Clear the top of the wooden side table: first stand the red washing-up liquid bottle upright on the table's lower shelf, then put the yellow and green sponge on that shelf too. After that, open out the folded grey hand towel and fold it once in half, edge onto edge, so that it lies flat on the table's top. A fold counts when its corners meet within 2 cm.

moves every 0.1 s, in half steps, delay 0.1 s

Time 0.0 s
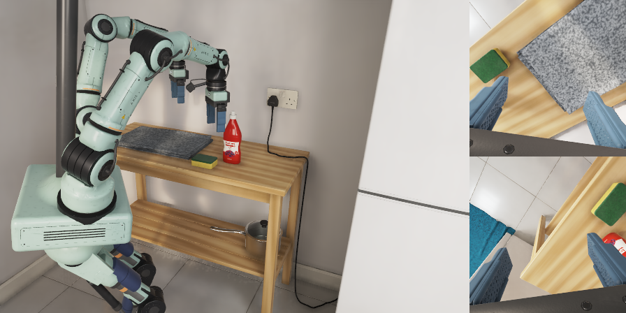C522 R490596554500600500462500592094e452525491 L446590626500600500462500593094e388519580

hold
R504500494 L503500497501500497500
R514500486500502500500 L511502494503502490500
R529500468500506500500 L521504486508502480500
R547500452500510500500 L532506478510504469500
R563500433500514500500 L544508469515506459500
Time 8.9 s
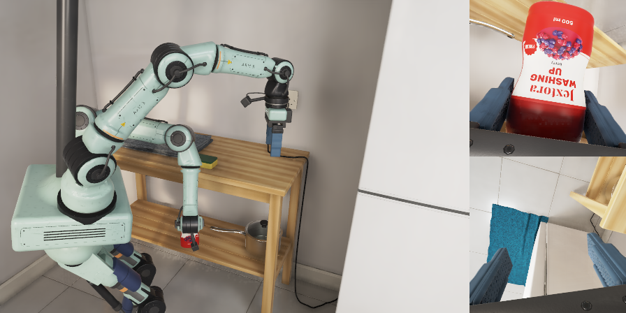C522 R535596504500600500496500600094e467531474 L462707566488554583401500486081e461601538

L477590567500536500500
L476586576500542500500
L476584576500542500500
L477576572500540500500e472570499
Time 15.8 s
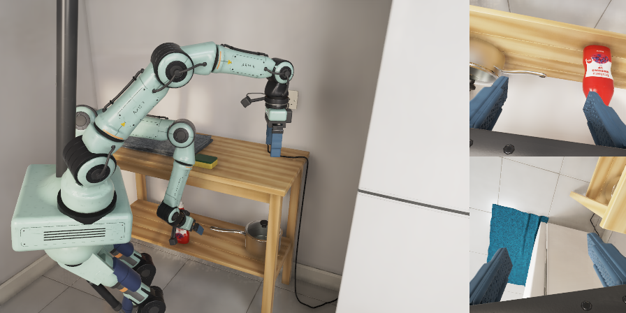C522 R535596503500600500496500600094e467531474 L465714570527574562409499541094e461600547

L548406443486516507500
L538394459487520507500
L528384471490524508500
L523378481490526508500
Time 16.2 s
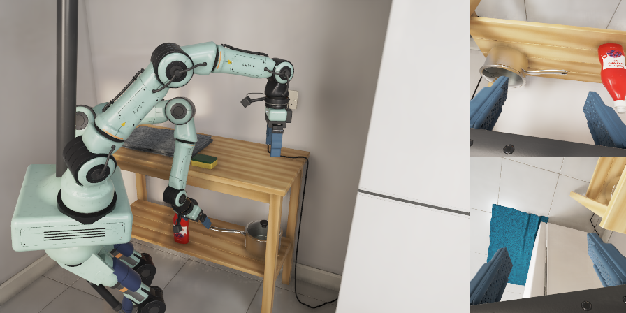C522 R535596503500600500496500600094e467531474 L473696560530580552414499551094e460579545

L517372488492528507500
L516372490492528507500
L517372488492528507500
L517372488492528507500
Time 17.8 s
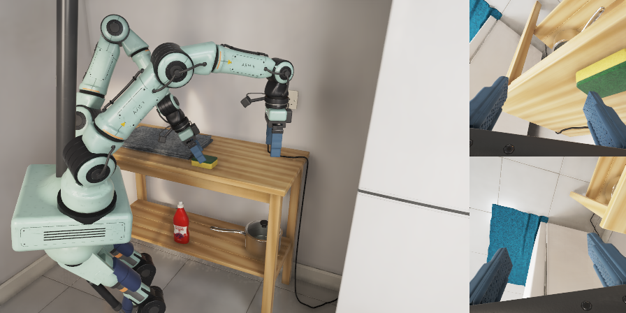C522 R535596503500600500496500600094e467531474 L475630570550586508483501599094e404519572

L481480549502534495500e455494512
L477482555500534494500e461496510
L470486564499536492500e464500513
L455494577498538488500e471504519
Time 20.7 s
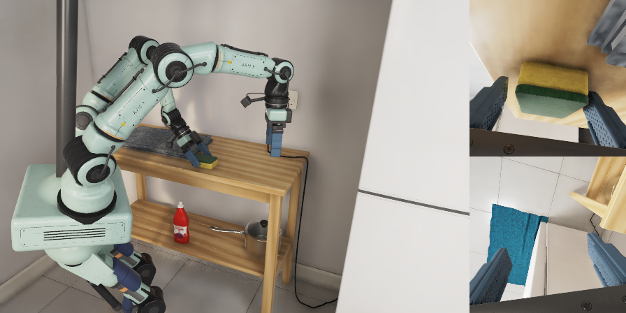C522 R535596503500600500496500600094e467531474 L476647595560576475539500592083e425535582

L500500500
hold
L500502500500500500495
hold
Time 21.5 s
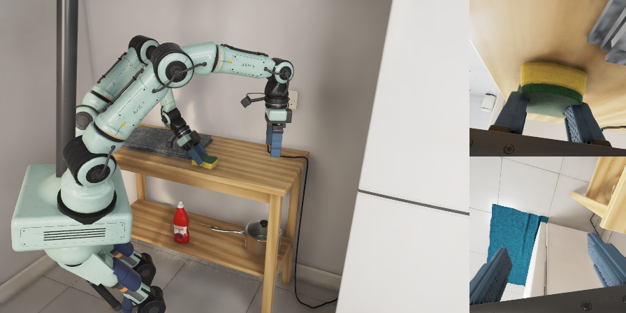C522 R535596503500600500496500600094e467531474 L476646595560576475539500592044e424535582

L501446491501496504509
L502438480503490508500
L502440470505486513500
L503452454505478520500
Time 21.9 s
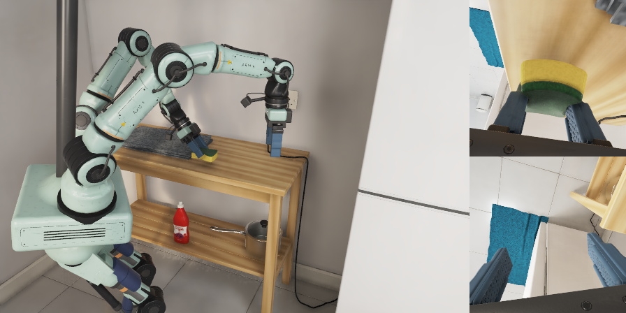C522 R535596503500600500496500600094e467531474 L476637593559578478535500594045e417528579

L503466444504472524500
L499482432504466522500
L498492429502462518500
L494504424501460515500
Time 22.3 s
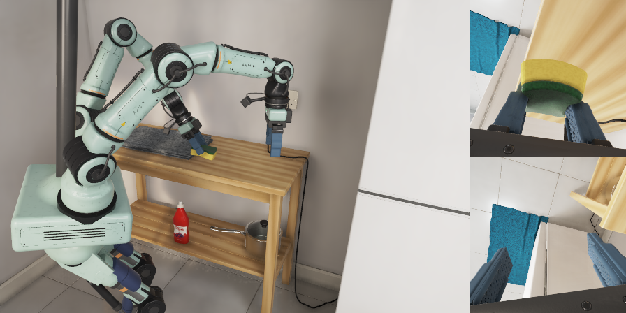C522 R535596503500600500496500600094e467531474 L476631583551586490518501598045e407520572

L493510420500458513500
L490516417500458511500e506498487
L488516419499458509500e513500489
L490518423499458509500e527504480
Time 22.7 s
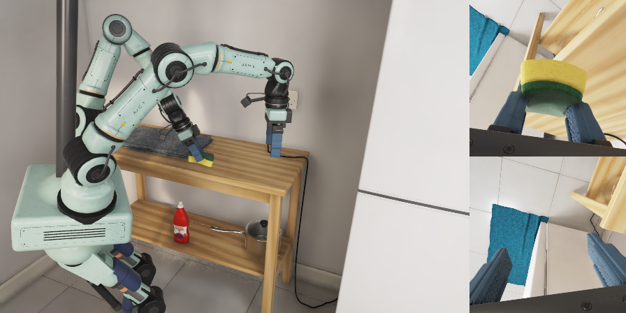C522 R535596503500600500496500600094e467531474 L474633568545589503492501600045e406518567

L494522424499458509500e545504454
L503538431498458507500
L513552442498458505500
L528574458499456503497
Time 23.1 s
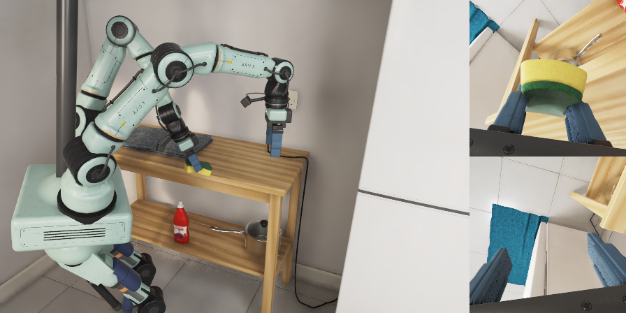C522 R535596503500600500496500600094e467531474 L473638555538591514466500594045e413519561

L538588470499456503500
L545602478499456503500
L546604481498456501500
L547606483500456500500
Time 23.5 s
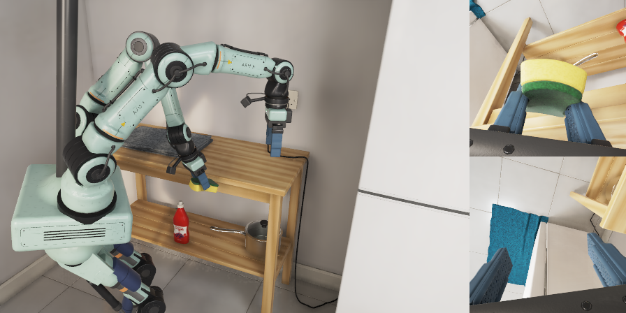C522 R535596503500600500496500600094e467531474 L480654549531592523442500581045e432529548

L547606483499458498500
L545598484500460500500
L540586486498464501500
L532562489498474501500
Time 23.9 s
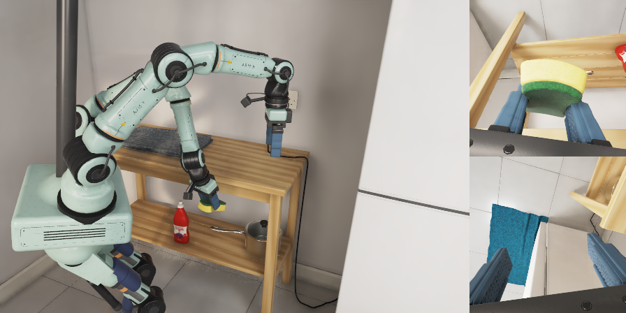C522 R535596503500600500496500600094e467531474 L488673546524592531422499563045e448547538

L521544495499482498500
L511522496
hold
L502500499500500500500
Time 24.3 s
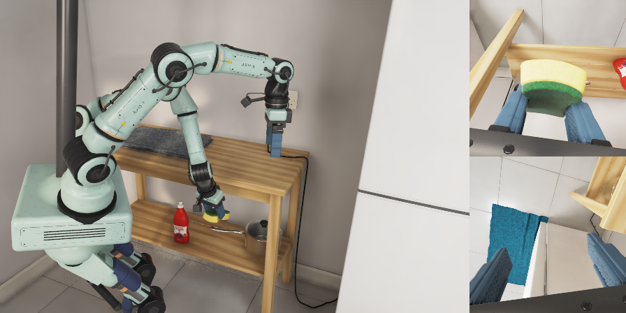C522 R535596503500600500496500600094e467531474 L492680545521592533416500554045e453557536

hold
hold
L500502500
R497508499e499510498 L497510499e500510511
R497524499e499530498 L495524498e497528527
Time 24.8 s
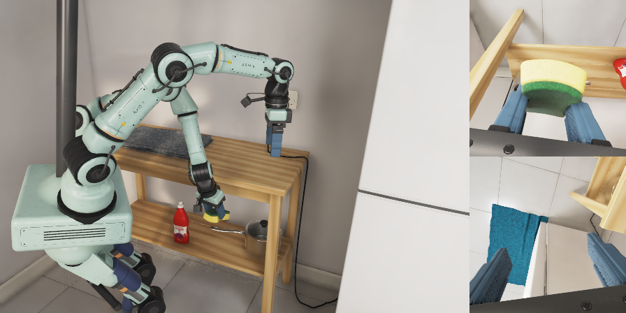C522 R535596503500600500496500600094e467531474 L492680545521592533416500554045e453557537

R497544499e499552498 L495542498e492550539
R497556499e499566498 L496554499e493566539
R500562500e501568497 L501564502e495574534
R503558501e502564499 L503558501e495568527
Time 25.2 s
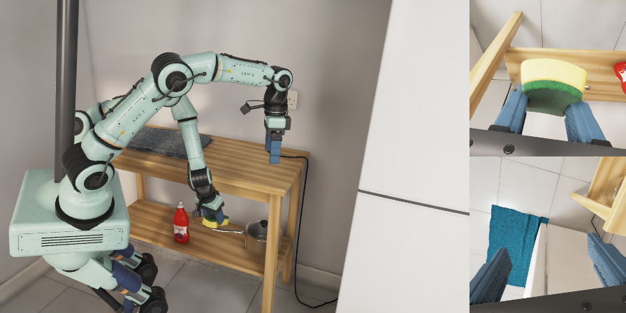C522 R535603503500600500496500600094e467539473 L491687544521592533416500554045e453565542

R503554501e503560501 L504554501e495562523
R501548502e500556500 L503548501e494556519
R500548500e500556500 L503548501e495556517
R502548499e502556499 L503548501e496556518
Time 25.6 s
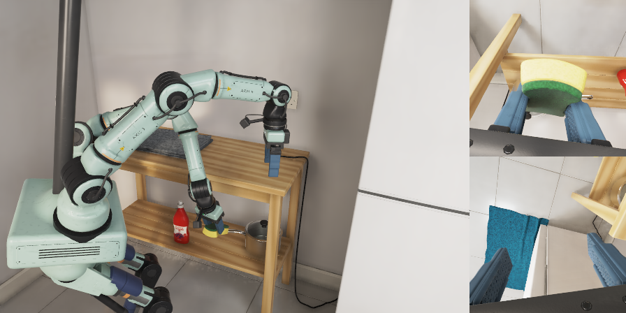C522 R535613503500600500496500600094e467550473 L491697545521592533416500554045e452576546

R502544499e502554499 L503542501e494552519
R501530502e502544499 L503530501e494538519
R501512502 Le496520514
hold
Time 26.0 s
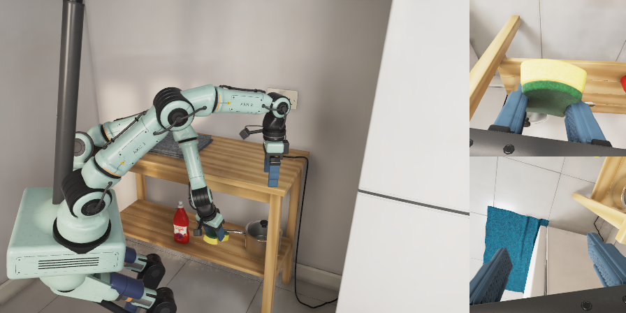C522 R535621503500600500496500600094e467559473 L492705545521592533416500554045e451586550

R502500499
hold
hold
L500500500
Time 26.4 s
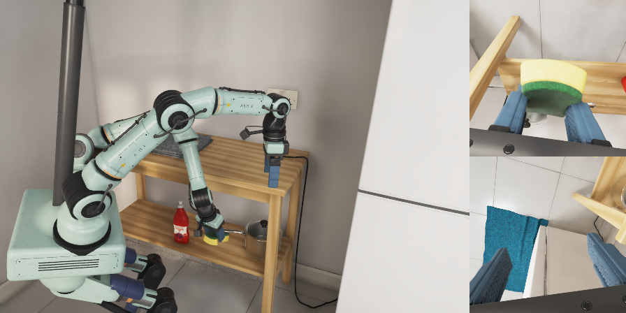C522 R535621504500600500496500600094e467560473 L492705545521592533416500554045e451586550

L500502500502498499500
L503508501504494499500
L508520504506490498500
L515534507509482497500
L520546510516476497500
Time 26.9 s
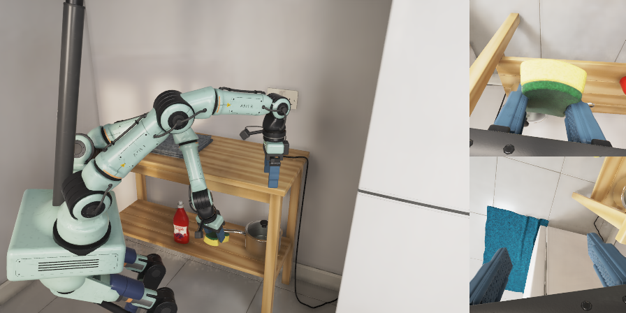C522 R535621503500600500496500600094e467560473 L492707545521591535414500552045e452588549

L525556510520468495500
L529562511523464494500
L529564511523462494500
L529564511523464494500
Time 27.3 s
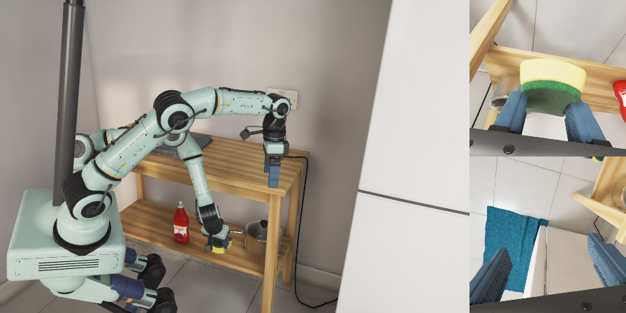C522 R535621503500600500496500600094e467560473 L497716547516586548406497535045e456602542

L527564512523464494500
L524564515523468494500
L520564520521474493500
L512562534517486494500
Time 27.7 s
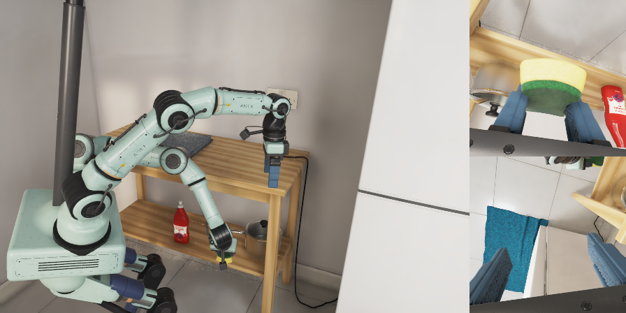C522 R535621504500600500496500600094e467560473 L502728549506578562401497512045e456624534

L504560552513500495500
L497558569511518496500
L488558585507532495500
L482558593505540496500
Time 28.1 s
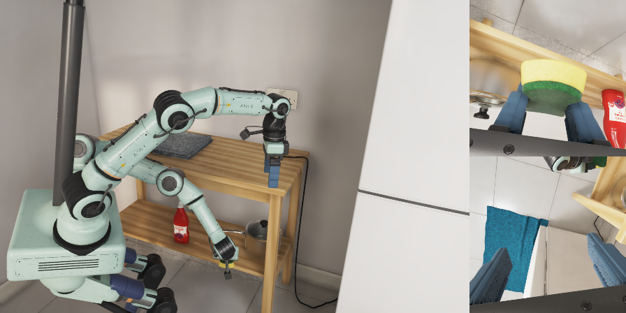C522 R535621503500600500496500600094e467560473 L503739557506571570400500509045e453641533

L478556599504542499500
L475554596504542499500e499508526
L472548595504536499500e495514523
L466542590502530499500
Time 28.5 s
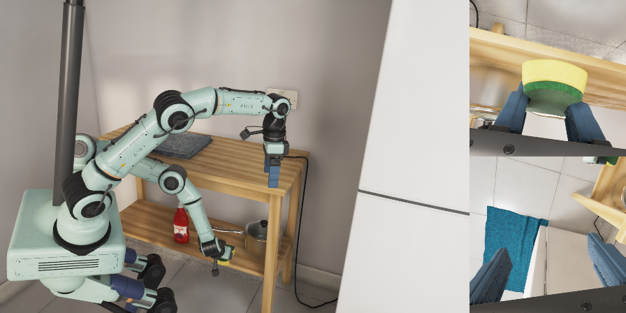C522 R535621504500600500496500600094e467560473 L500749575525569568406501534045e453641540

L460534586503520501500
L455528584501512502500
L454520580
L453516578
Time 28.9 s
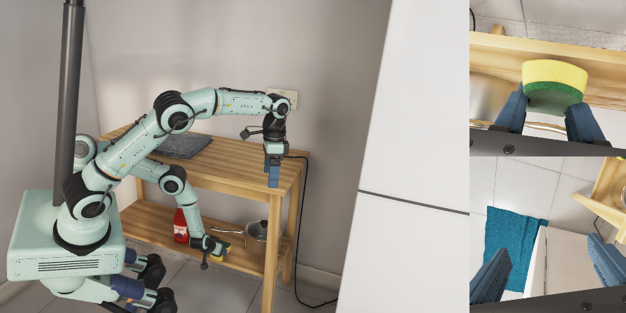C522 R535621504500600500496500600094e467560473 L494756591534568565412500547045e452644545

L456514569
L464512555
L474508541
L484504527
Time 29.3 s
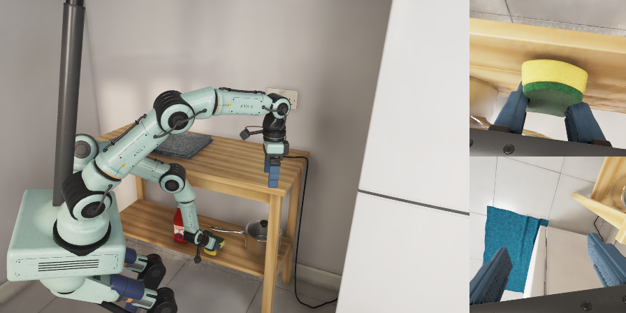C522 R535621504500600500496500600094e467560473 L486759603535568564412500548045e450646552

hold
hold
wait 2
L500504500
L500510500
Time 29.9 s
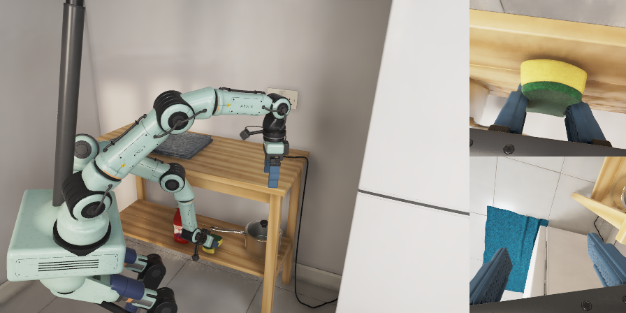C522 R535621504500600500496500600094e467560473 L484759607535568564412500548045e450647554

L500514500
L502514499
L502514499
L500514500
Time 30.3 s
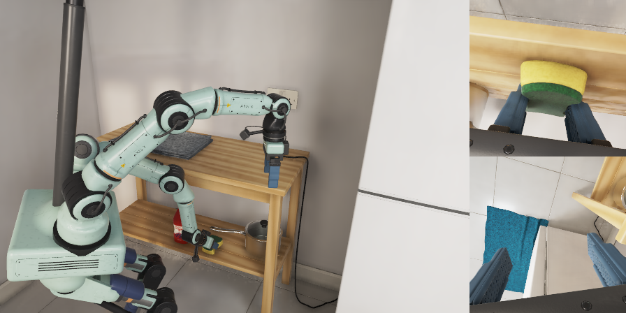C522 R535621504500600500496500600094e467560473 L484761607535568564412500548045e449649555

L497516499
L500498500
L499496498
hold
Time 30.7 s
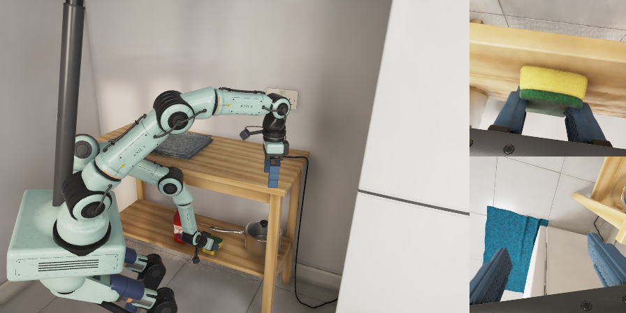C522 R535621503500600500496500600094e467560473 L484762607535568565412500548045e448651555

hold
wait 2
L498500501500500500535
hold
hold
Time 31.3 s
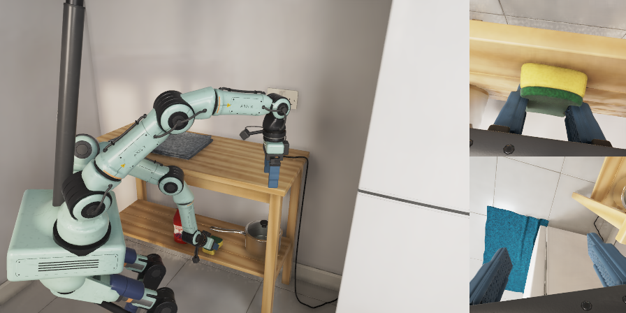C522 R535621504500600500496500600094e467560473 L484762607535568564412500548054e448650555

hold
L500500500
L497496491
L490490478
L481478458
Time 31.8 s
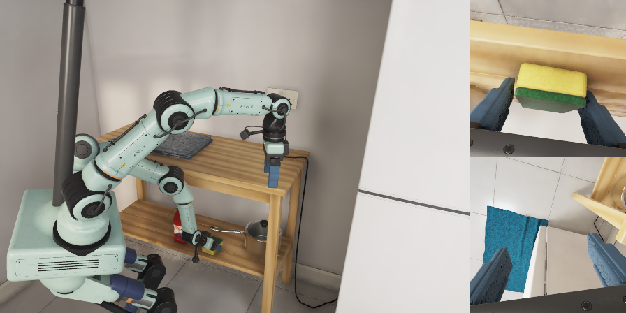C522 R535621504500600500496500600094e467561473 L484762607535568564412500548080e449650555

L472466440
L470454421496504501500
L472444408493506505500
L484436402488512508500
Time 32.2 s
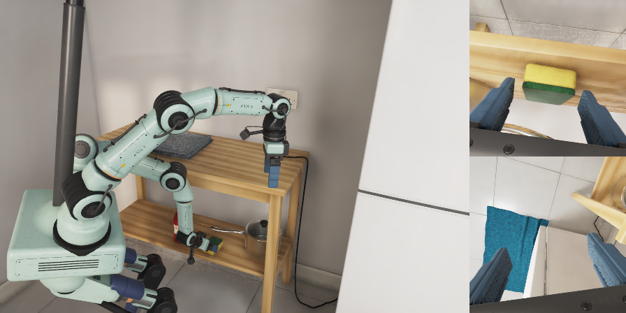C522 R535621504500600500496500600094e467561473 L479756597535569564412500548080e452642549

L498430399485516512500
L509426399479520514500
L515422399476522517500
L518420400476524517500
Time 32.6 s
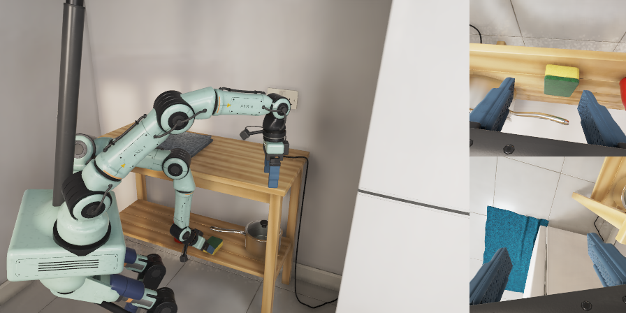C522 R535621504500600500496500600094e467561473 L477744579536576554417499556080e457625542

L520418402476524517503
L516414414480528516500
L514410427483530512491
L509404448490536508500
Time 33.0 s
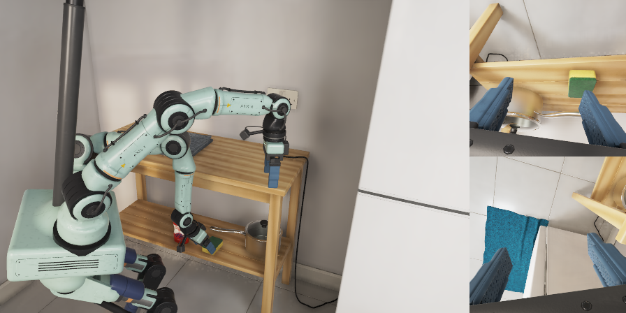C522 R535621503500600500496500600094e467561473 L480729561534586537427500568083e456604539

L504398464495538504496
L502394480498542501500
L499392485499542498496
L499390490501544497500
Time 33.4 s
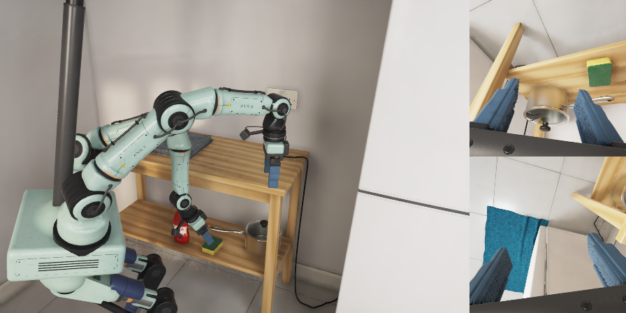C522 R535621503500600500496500600094e467561473 L481711554539589525445501583070e451584541

L499390490501544497495
L499390490503544497500
L498392488501542497497
L497400491501540497500
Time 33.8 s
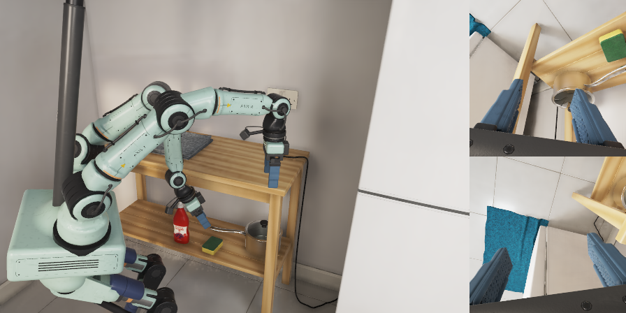C522 R535621503500600500496500600094e467561473 L480691552545588513470501595061e439566548

L497412492501534497500
L498434494502526499500
L500454494500518500500
L501476496500510500500
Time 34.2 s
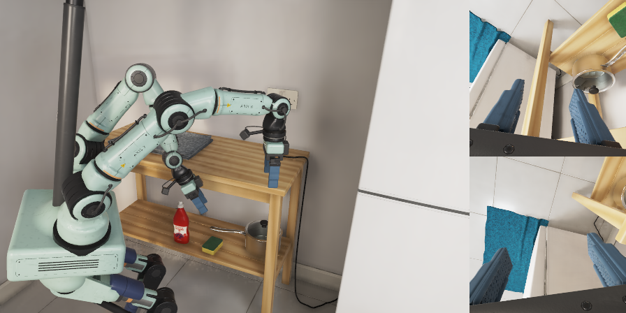C522 R535621504500600500496500600094e467561473 L480674550549587504492500600058e426553553

L500490500500504500503
hold
L500500500500500500496
hold
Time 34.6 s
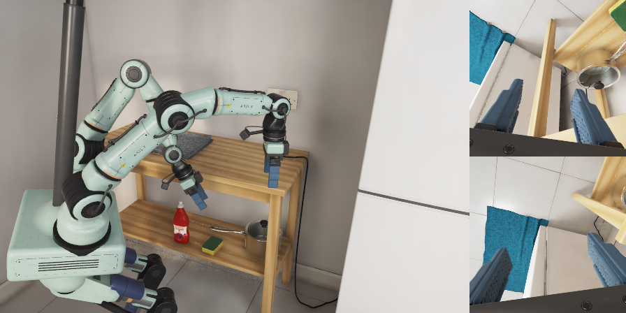C522 R535621504500600500496500600094e467561473 L480671550549587501496500600061e423551554

hold
hold
R500498500 L500498500
R500488500e500490500 L500488500e500490500
R500474500e500476500 L503474501e500476500
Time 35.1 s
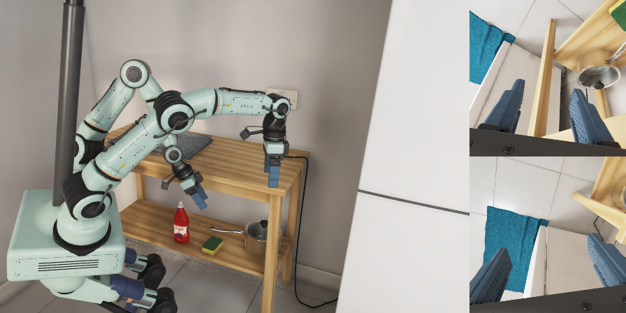C522 R535621503500600500496500600094e467560473 L480671550549587501497500600057e423551554

R501458502e501460497 L503460501e500460500
R503448501e501452497 L503448501e497450499
R502440499e502448499 L502440499e493442498
R502438499e500446500 L502438499e493442498
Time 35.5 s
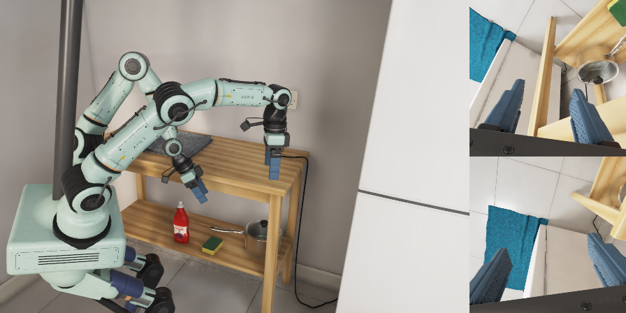C522 R536613504500600500496500600094e467555473 L480663550549587501497500600057e422545554

R501444502e500444500 L501444502e497446499
R503448501e501444497 L501448502e504448501
R503450501e501440497 L503450501e507448502
R503448501e502438495 L504448501e510446503
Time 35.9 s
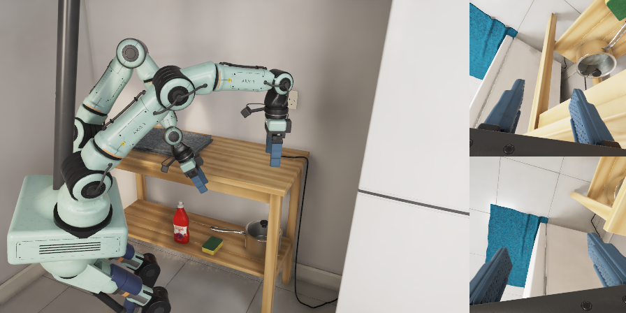C522 R536603504500600500496500600094e467545473 L480653550549587501496500600057e421535554

R501448502e502434495 L503448501e512446504
R503446501e502430495 L503446501e512442504
R502446499500500500500e502426495 L503448501e517442505
R503448501e502424495 L503450501499500498500e522442507
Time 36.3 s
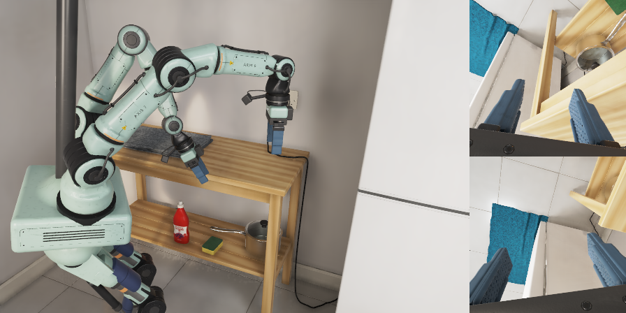C522 R536593504500600500496500600094e468533472 L481643550549587501497500600057e423524555

R503450501e504422494 L503452501e526442508
R500454500500500500500e506420492 L500454500e531444510
R499462498e506420492 L497462499e540448511
R495478498e506436492 L492476496501500502500e539462509
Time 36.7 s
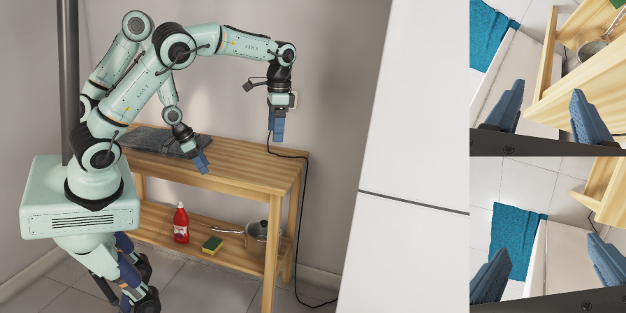C522 R536584504500600501496499600094e469520471 L481634550550587501496501600057e427514556

R493494498 L490492495
hold
hold
R497494497500500500500 L497496499500500500500
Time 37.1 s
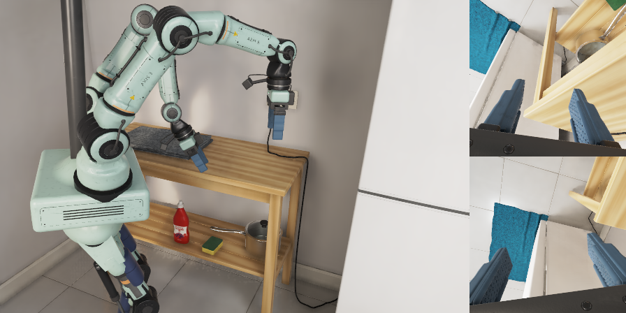C522 R536583504500600500496500600094e469511470 L480633550549587501497500600057e433509557

hold
R505500502
L504498505
L500496513499502504500
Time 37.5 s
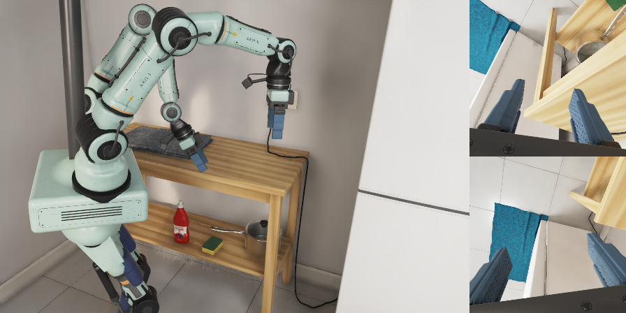C522 R536583504500600500496500600094e470512470 L480633550549587501497500600057e432509557

L499492526500502511500
L503488550500506519500
L502484571501508527500
L502480595499508534500
